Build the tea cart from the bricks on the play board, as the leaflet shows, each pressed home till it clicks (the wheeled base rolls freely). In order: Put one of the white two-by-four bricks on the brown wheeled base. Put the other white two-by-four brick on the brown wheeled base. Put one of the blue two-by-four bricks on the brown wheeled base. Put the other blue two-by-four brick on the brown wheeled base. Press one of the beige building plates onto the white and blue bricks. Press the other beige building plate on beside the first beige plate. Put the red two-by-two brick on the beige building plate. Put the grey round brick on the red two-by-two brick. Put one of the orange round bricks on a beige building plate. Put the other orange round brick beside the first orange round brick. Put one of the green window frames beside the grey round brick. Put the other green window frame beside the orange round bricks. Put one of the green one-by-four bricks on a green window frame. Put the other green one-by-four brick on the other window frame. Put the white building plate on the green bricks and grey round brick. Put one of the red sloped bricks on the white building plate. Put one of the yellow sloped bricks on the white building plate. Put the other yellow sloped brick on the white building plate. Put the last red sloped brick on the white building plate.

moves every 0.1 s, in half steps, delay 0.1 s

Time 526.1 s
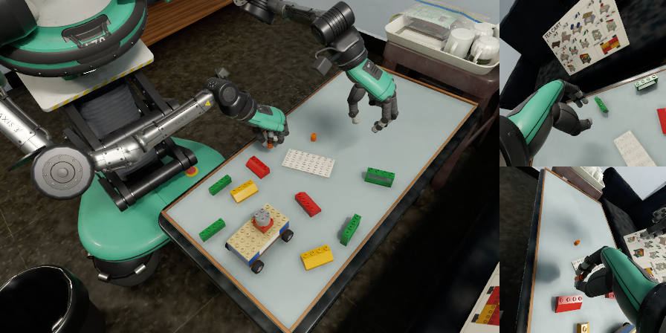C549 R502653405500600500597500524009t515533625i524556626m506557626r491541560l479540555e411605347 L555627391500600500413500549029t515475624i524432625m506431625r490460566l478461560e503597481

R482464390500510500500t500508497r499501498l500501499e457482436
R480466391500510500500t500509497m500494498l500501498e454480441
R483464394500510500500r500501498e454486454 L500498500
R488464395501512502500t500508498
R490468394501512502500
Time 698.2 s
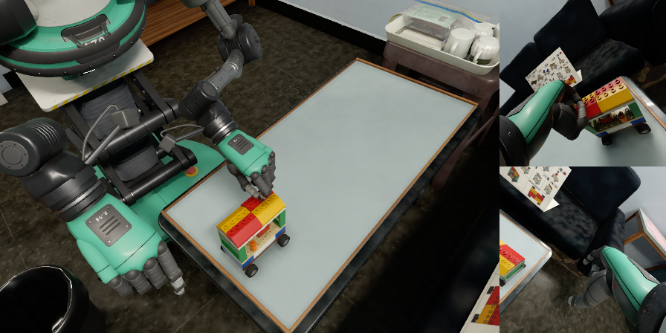C549 R460608304500600500577500436053t515500624i515593625m506544574r490540566l479539560e357571308 L494637352519596479429529564000t518459605i519449607m507457565r491459558l479460553e486617461

L501534504l500499499
L501536504m500499499r500499499l500499499
L501536504m500499499r500499499
L501536504507500502500r500499499l500499499
hold
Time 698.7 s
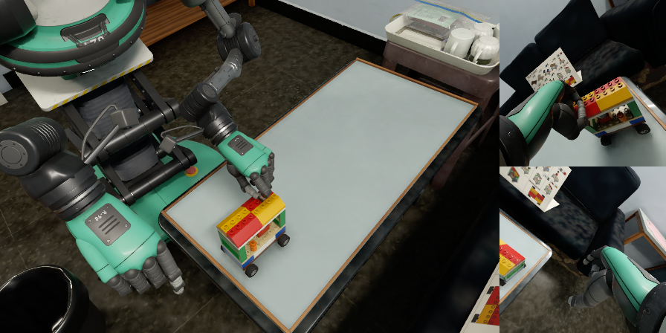C549 R460608304500600500577500436053t515500624i515593625m506544574r490540566l479539560e357571308 L494638352520595477429530563000t518459604i520449606m507455563r490458556l478459551e486617462

L503536501
hold
hold
L503520503i504517489
L503504503t502488494i503512493m500500502r500501502l500501501
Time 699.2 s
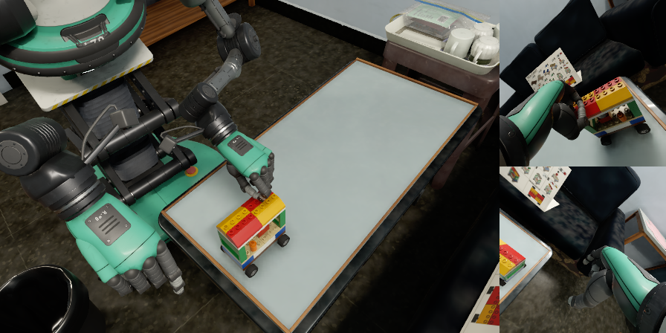C549 R460608304500600500577500436053t515500624i515593625m506544574r490540566l479539560e357571308 L494638352520595477429530564000t518459604i520449606m507455563r490457556l478458551e486617461

L501496502t500498499i500501498m500501504r500501504l501502505
L501488502t500506502i499493501m499501509r500502508l501502507
L505474503t500507502i499492501m499501506r500501505l501502506
L511462507503500501500t500505502i499496501l500501504e517492495
L526452517506500506500t500507501i499494501m500500502r500500502e529486497
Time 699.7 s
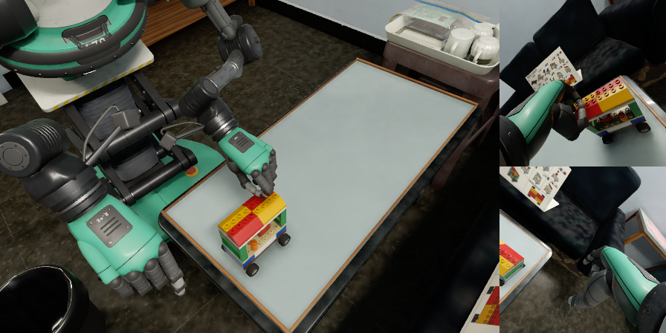C549 R460608304500600500577500436053t515500624i515593625m506544574r490540566l479539560e357571308 L495636353519596480428527564000t518462606i519443607m506456570r490459562l479461557e486617460

L544444526509502510500t500503500i500497500m500500502l500500502
L559438534512502511500t500507500i499492500m500500502r500500502
L567436540514502512500t500502500i500498500m500500502r500500502
L570436543514502512500t500507501i499493500m500500502
L568438543514502512500t500503500i500498500
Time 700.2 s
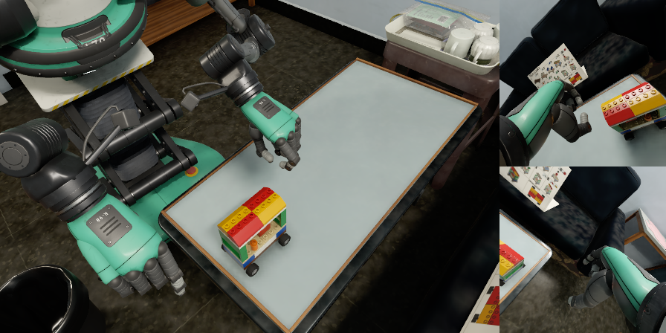C549 R460608304500600500577500436053t515500624i515593625m506544574r490540566l479539560e357571308 L507620361510599488427516567009t517470606i518436608m506456573r490459565l478461560e496612461

L560444536514502510500t499508501i499493500
L548454527511502509500t500502500i500498500
L535466518509500508500t499507500i499493500
L523478514506500505500t498510502i498490502
L513488507t497515509i498485510
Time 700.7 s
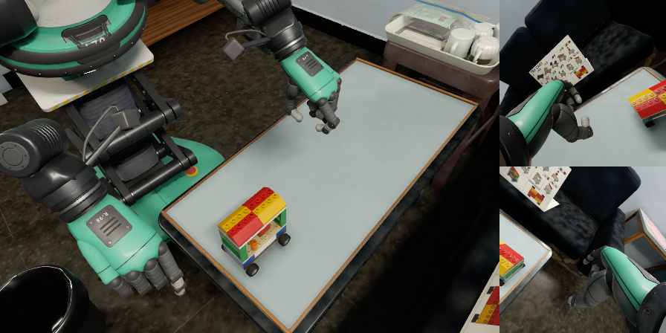C549 R460608304500600500577500436053t515500624i515593625m506544574r490540566l479539560e357571308 L521607370501600499428501569019t517477607i517429608m506456574r490459566l478461560e504605459

L505496503502500499500t499514515i499487517
Lt502515514i500488513
Lt502510508
Li500495501
Lt500502501
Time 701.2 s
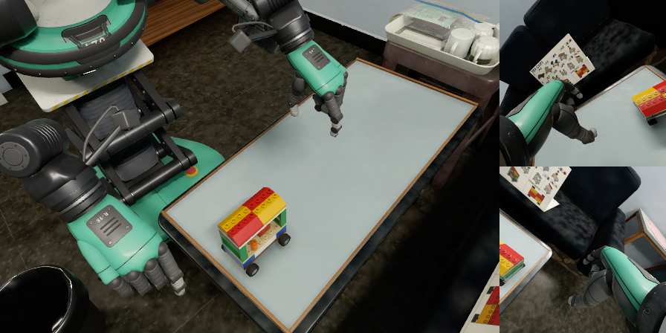C549 R460609304500600500577500436053t515500624i515593625m506544574r490540566l479539560e357571308 L523605371500600500428500569051t517499624i515409625m506456574r490459566l478461560e505605458

hold
Lt498501500
hold
Lt499500500
hold
